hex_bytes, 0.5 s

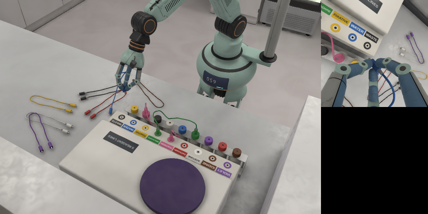R -134 794 923, -31 87 -38, -86 -8 51, 10, tips 0 -13 146, 12 4 147, -12 4 147. Base. Camera 1027, 1 70 71, 100 -1 0

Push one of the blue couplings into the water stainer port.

8FB6538B36267A3462FFF800800800800800800800800800800800800
